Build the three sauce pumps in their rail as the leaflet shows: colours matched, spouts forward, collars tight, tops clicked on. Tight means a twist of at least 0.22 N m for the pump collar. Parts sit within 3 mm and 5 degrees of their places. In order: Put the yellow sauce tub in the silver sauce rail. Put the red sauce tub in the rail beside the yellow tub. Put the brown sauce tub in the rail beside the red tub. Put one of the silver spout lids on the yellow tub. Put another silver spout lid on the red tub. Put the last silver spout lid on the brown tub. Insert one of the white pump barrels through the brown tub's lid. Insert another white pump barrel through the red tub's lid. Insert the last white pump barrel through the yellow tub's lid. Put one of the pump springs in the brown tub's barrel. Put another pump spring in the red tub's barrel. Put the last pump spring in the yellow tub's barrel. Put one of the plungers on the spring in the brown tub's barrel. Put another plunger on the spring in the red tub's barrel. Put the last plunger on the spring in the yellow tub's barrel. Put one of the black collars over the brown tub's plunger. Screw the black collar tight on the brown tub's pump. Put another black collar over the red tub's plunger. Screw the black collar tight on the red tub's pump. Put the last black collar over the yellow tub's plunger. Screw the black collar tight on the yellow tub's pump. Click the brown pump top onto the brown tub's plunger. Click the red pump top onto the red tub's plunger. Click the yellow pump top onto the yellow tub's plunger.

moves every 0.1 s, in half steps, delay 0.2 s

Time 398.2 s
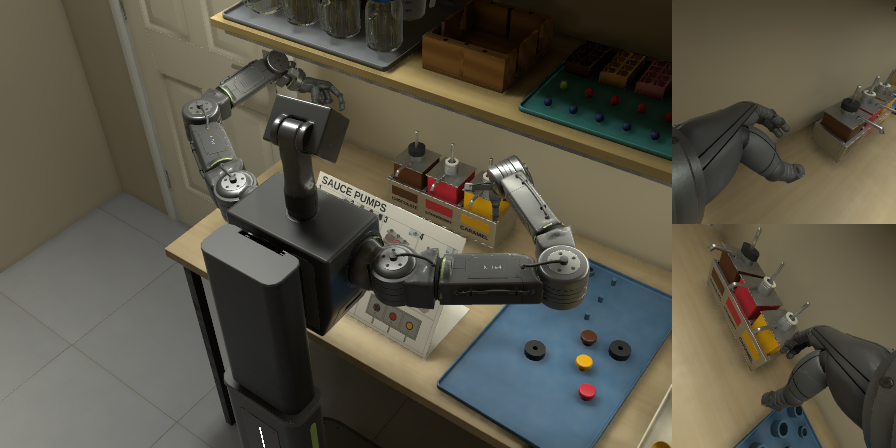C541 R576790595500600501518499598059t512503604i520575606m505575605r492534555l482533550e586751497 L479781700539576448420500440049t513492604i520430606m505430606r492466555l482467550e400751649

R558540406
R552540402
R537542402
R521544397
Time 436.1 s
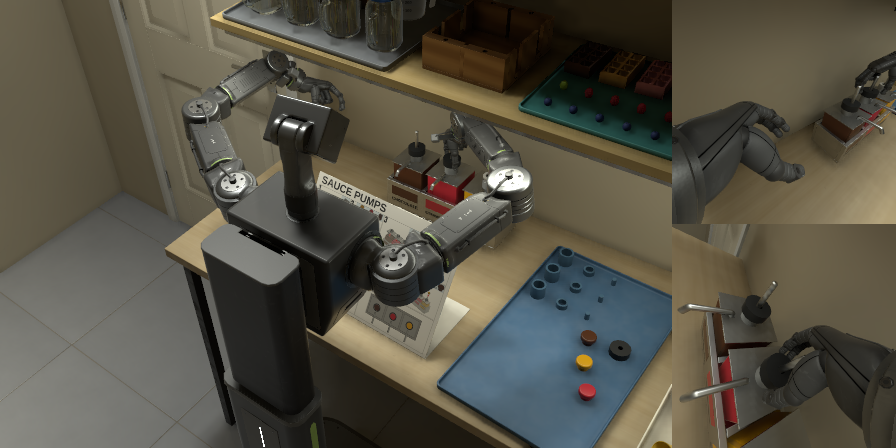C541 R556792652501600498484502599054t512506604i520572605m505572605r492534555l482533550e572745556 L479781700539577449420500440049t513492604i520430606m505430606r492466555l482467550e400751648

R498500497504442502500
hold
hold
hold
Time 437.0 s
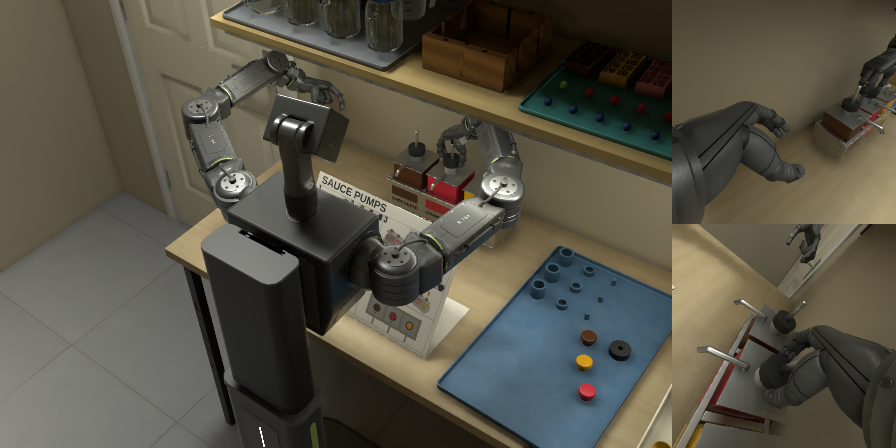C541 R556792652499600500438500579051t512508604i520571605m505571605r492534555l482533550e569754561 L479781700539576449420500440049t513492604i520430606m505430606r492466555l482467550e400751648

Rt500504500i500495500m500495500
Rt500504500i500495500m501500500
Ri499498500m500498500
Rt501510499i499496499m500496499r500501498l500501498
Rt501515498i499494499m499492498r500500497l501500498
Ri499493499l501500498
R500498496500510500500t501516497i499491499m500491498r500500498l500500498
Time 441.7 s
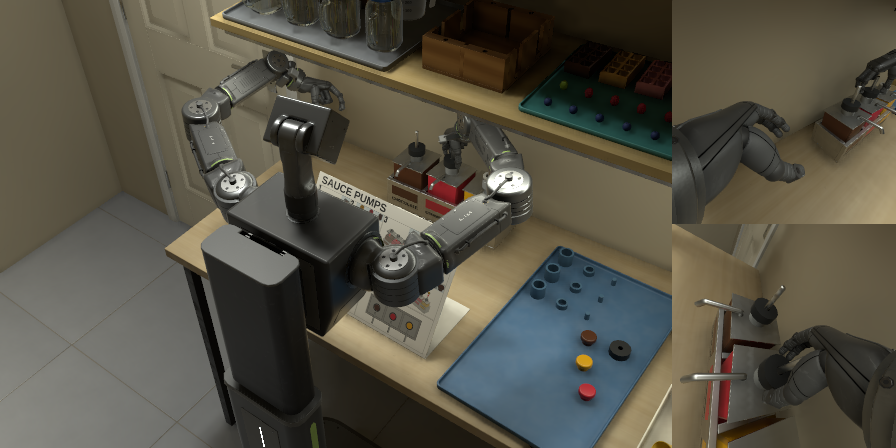C541 R557792652501600498469502595054t513506605i520572606m505572606r491534556l482533550e572748557 L479781700539577449420500440049t513492604i520430606m505430606r492466555l482467550e400751648

hold
R500500496
hold
hold
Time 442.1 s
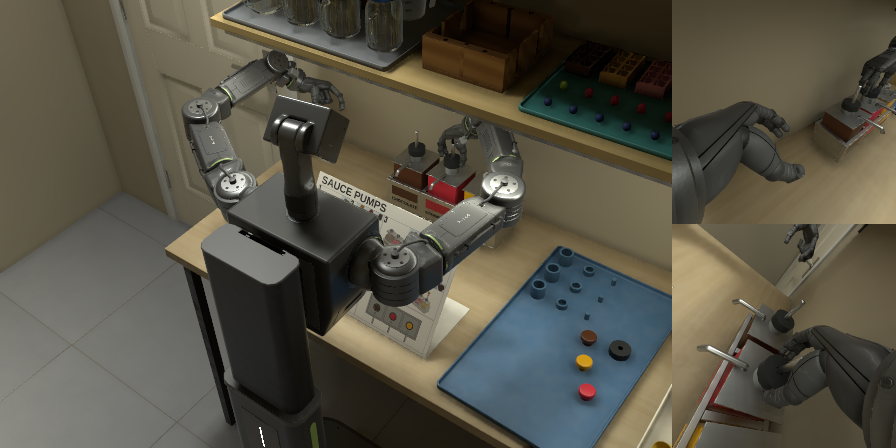C541 R557792652500600500439500580054t513506605i520572606m505572606r491534556l482533550e569753561 L479781700539576449420500440049t513492604i520430606m505430606r492466555l482467550e400751648

hold
Re495516507 Le506500503
Re495526507
Re493532509 Le507504505
hold
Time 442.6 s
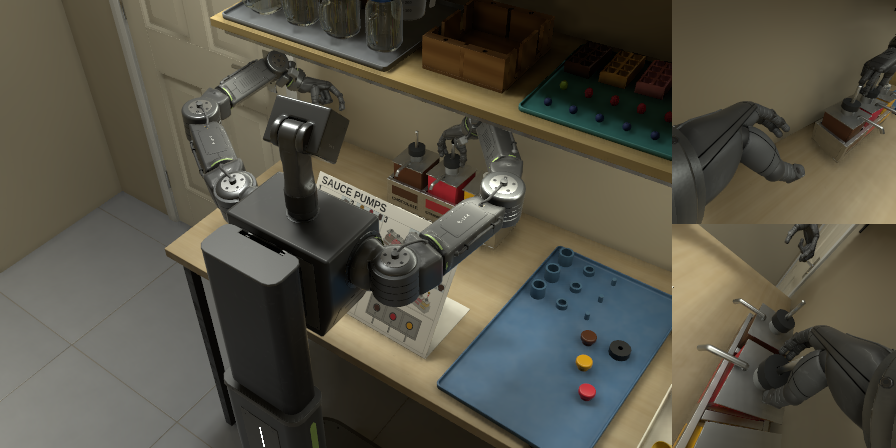C541 R557792652500600500439500579054t513506605i520572606m505572606r491534556l482533550e569754561 L479781700539576448420500440049t513492604i520430606m505430606r492466555l482467550e400751648

hold
hold
hold
Ri500499500m500499500
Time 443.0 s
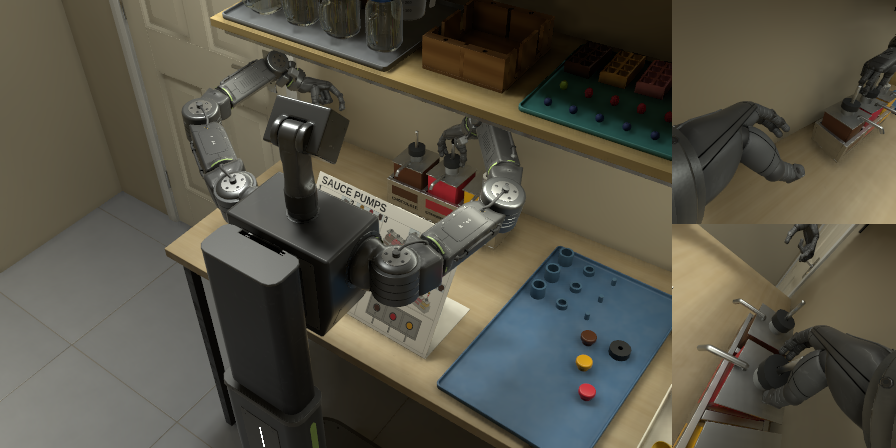C541 R557792652500600500439500580054t513506605i520572606m505572606r491534556l482533550e569758561 L479781700539576448420500440049t513492604i520430606m505430606r492466555l482467550e400751648

Rt500504500i500496500m500495500
hold
Rt500504500i500496500m500495500
Rt500504500i500495500m500495500
Rt500504500i500495500m500494500
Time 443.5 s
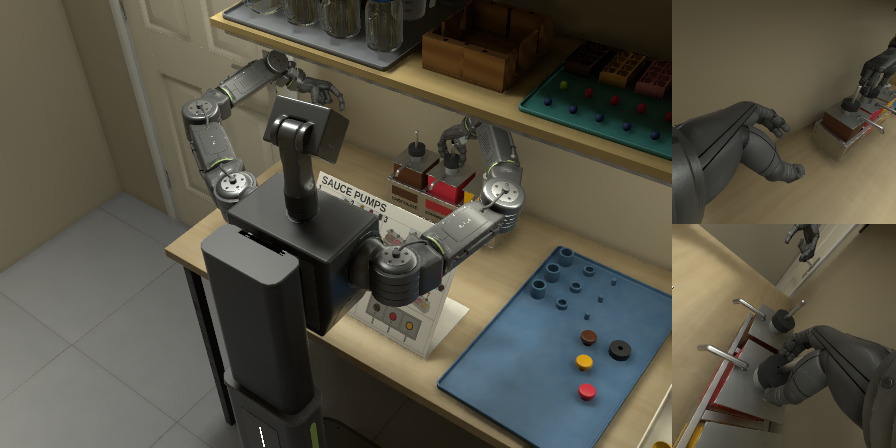C541 R557792652500600500439500580047t513509605i520569606m505568606r491534556l482533550e569758561 L479781700539576448420500440049t513492604i520430606m505430606r492466555l482467550e400751648

Rt500504500i500495500m500499500
Rt500502500i500499500m500498499
Rt500508499i499497499m500496498r500500499l500500499
Rt501514498i499494499m500493498r500500497l500500498
Rt501515497i499493499m500492498
R500498496500526500500t501516497i499491499m500491498l501500498
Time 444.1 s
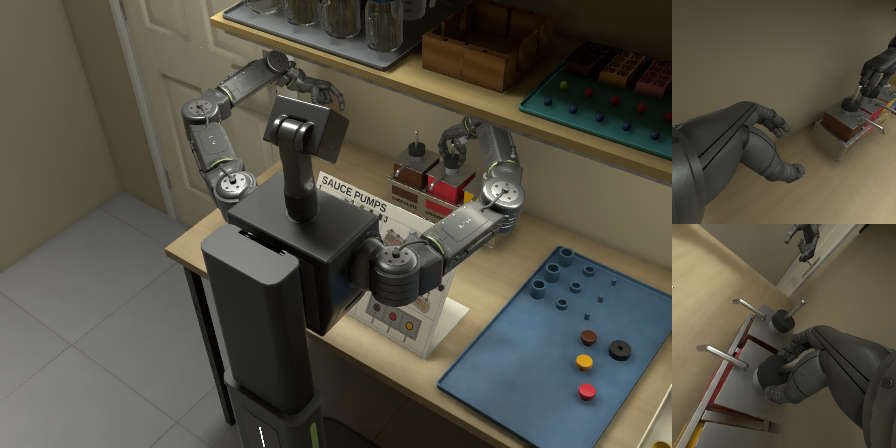C541 R557792652500600500439500580041t513512605i520565605m505565605r491534555l482533549e569758561 L479781700539576448420500440049t513492604i520430606m505430606r492466555l482467550e400751648

R499498494500562500500r500500498l501500498
R498500492500592500500r500500498
R498502492503606501500r500500498l500500498
R496502493503610501500
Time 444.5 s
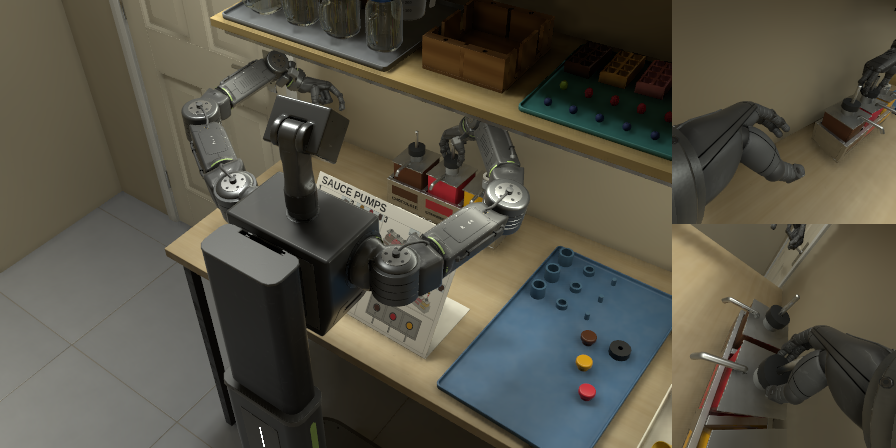C541 R557792652500600499457501590039t512513604i520565605m505564605r491534552l483533547e571757559 L479781700539576448420500440049t513492604i520430606m505430606r492466555l482467550e400751648

R497502495501612502500r500500498l500500498e492458507
R498500497500614500500e477462528
R498500497500612500500e465456539
R498500497502588499500t504515498r500501498l500501499e465462539
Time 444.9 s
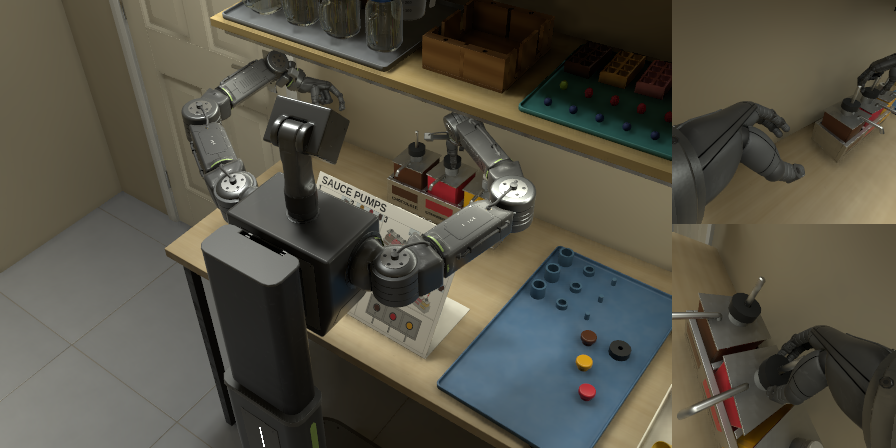C541 R557792652500600500519500598039t511513604i520565605m505565605r492534550l482533545e574752555 L479781700539576448420500440049t513492604i520430606m505430606r492466555l482467550e400751648

R498500497502552499500e474472527
hold
hold
hold
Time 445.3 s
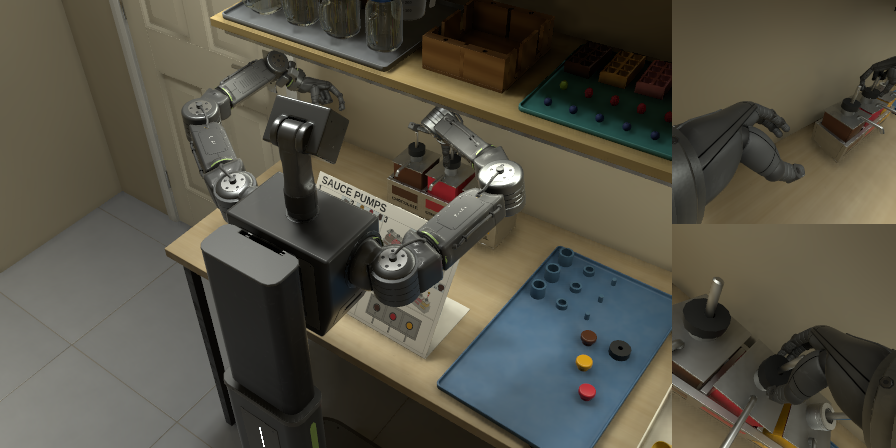C541 R556792652500600501561499580039t511513604i520565605m505564605r492534548l482534544e569745560 L479781700539576448420500440049t513492604i520430606m505430606r492466555l482467550e400751648

hold
Rt503510499i499494499m500494499r500501499
Rt501502500i500499500m500499500r500500499
Rt500499500i500501500m500501500r500499500
Rt500499500i500501500m500501500r500499500
Rt500498500i500502500m500502500
Rt500498500i500502500m500502500
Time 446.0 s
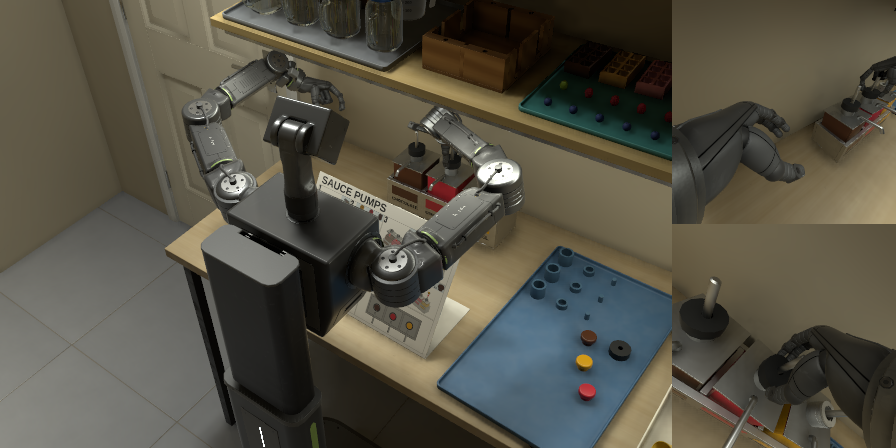C541 R556792652500600500562500579043t511511604i520566605m505566605r492534548l482534544e568744561 L479781700539576449420500440049t513492604i520430606m505430606r492466555l482467550e400752648

Rt500494500i500506500m500506500r500500501l500500501
Rt501496500r500500503l500498502
Rr500499503l500499504
Rr500500505
R501498497500490500500m501500500l501500502
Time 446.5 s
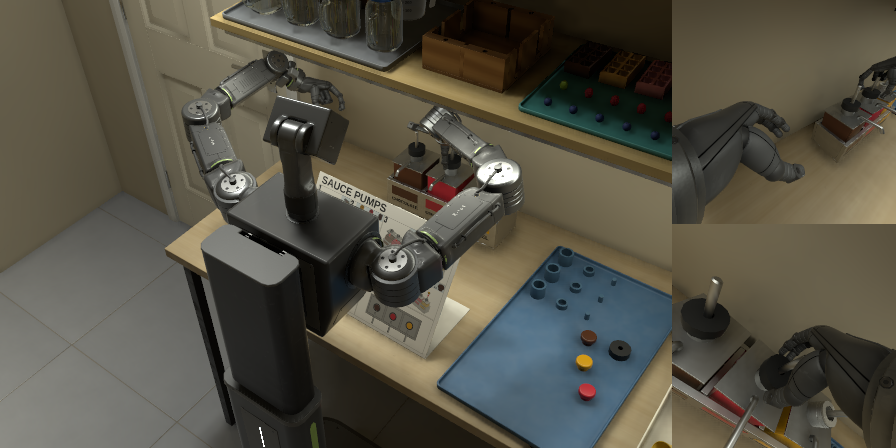C541 R556793652500600500562500579053t512506604i520572605m505572605r492534550l482533545e568744561 L479781700539576449420500440049t513492604i520430606m505430606r492466555l482467550e400752648

R501500497500456500500l500500501
R501500497500422500500r500500502l500500501
R504500495500398500500l500500502
R505500497500390500500
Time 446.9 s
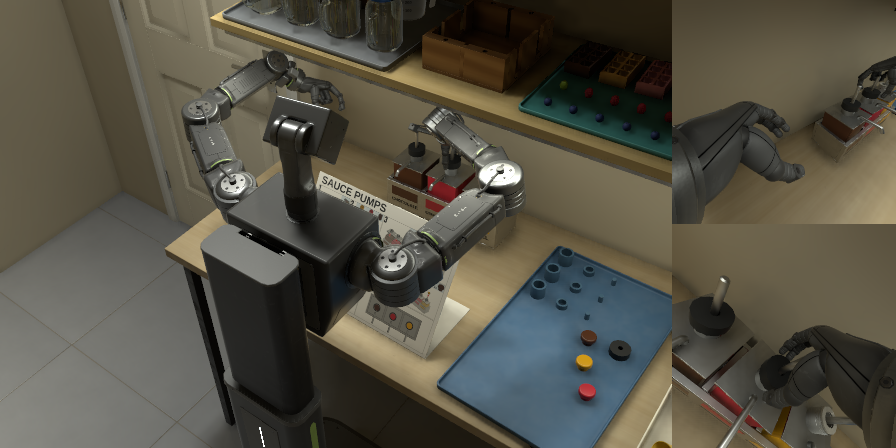C541 R556793652500600500551500586054t512506604i520572605m506572605r492534554l482533548e569745560 L479781700539576448420500440049t513492604i520430606m505430606r492466555l482467550e400752648

R503500498500388500500r500500501
R503500501503386501500
R503500501501386502500
R502500499502396503500e466530545
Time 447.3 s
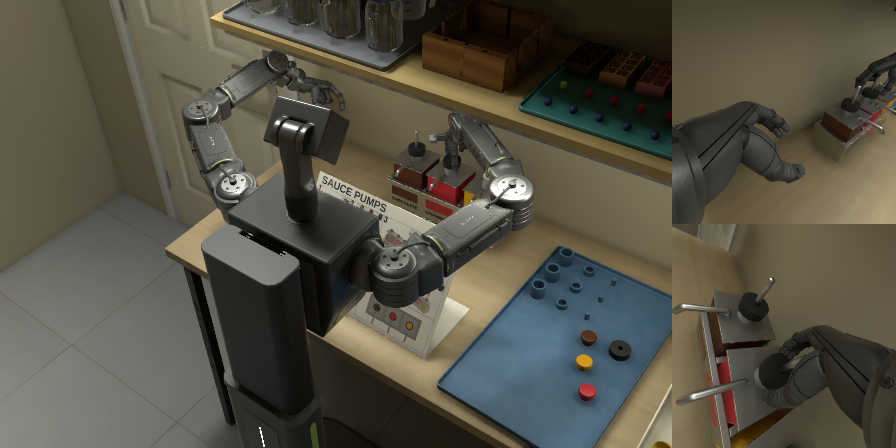C541 R557793652501600498490502599054t512506604i520572605m506572605r492534555l482532550e573751556 L479781700539577449420500440049t513492604i520430606m505430606r492466555l482467550e400752648

R501500497504430502500
hold
R500498496502488499500
hold
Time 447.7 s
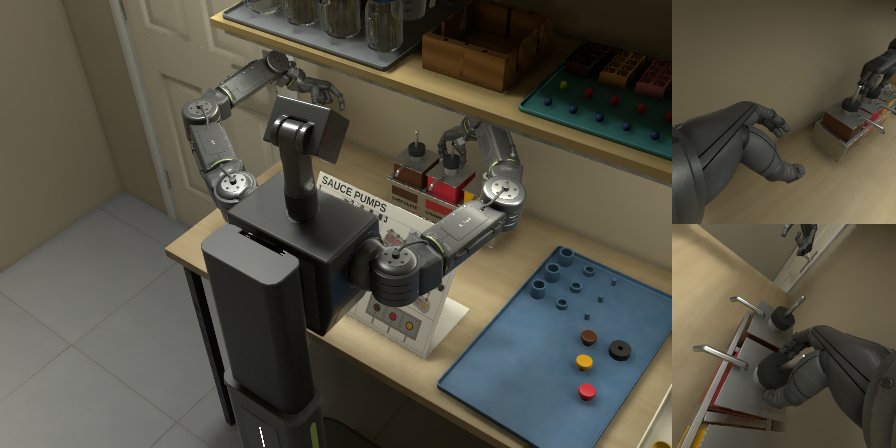C541 R557793652500600499441500581054t512506604i520572605m506572605r492534556l482532550e569756561 L479781700539576449420500440049t513492604i520430606m505430606r492466555l482467550e400751648

hold
Rt500501500i500499500m500499500
Rt500505500i500495500m500495500
hold
Rt500505500i500495500m500495500
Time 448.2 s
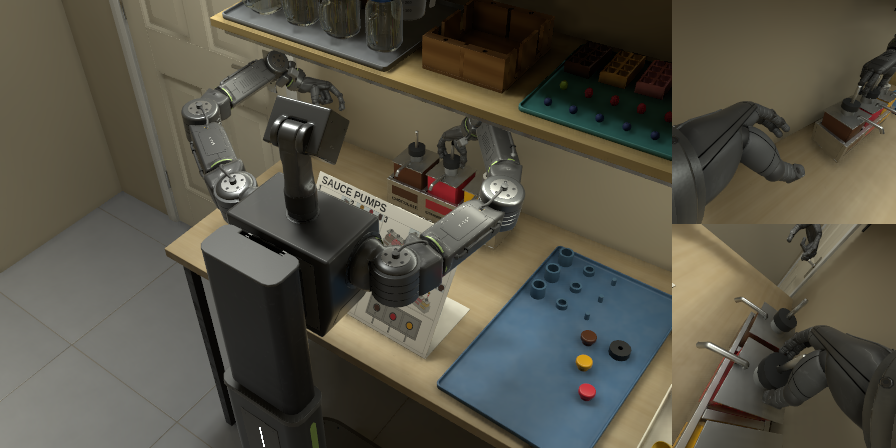C541 R557793652500600500439501579054t512506604i520572605m506572605r492534556l482532550e569756562 L479781700539576449420500440049t513492604i520430606m505430606r492466555l482467550e400751648

Rt500505500i500495500m500495500
Ri500495500m500495500
Rt500499500i500499500m500495500
R500498496500526500500t500504500i499498500m500498500
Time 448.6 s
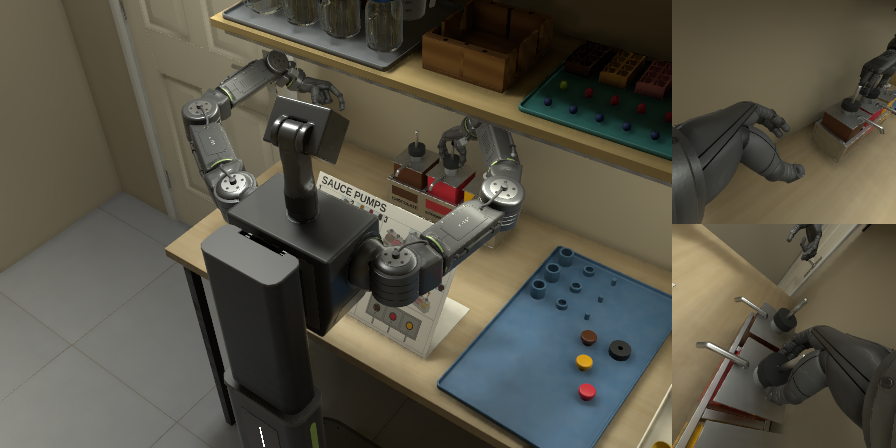C541 R557793652500600500439501579043t512511604i520567605m506566605r492534556l482532550e569756562 L479781700539576449420500440049t513492604i520430606m505430606r492466555l482467550e400751648

R501498495500562500500t501511499i499495500m500497499r500500498l500501499
R501496495500594500500t501517498i499493499m499495498l501500498
R498496497502608499500t503516498i499493499m499494498r500500497l501500498
R496496498503612501500t503516497i499490498m500492498l501500498e505448488
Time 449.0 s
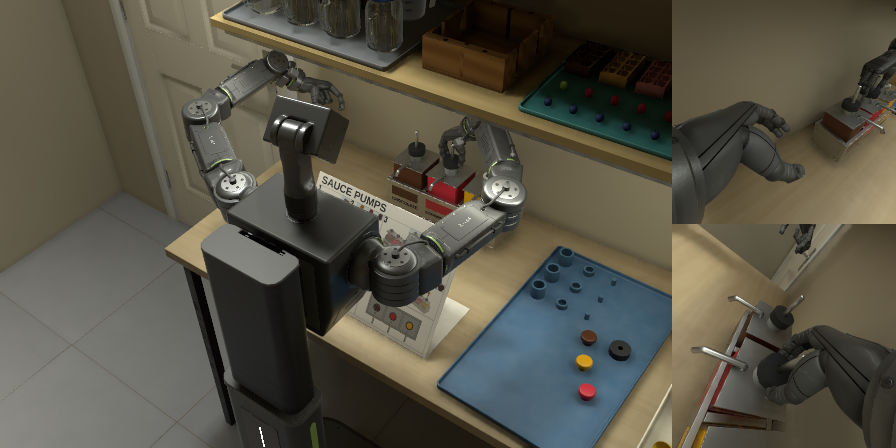C541 R557793652501600499450501587040t511512605i520565606m506564606r492534555l482533549e571756559 L479781700539576448420500440049t513492604i520430606m505430606r492466555l482467550e400751648

R497496499503612501500r500500498l500500498
R497496499503614501500r500500498l500500498
R497496499502614499500r500500498l500500498
R499494498503588498500
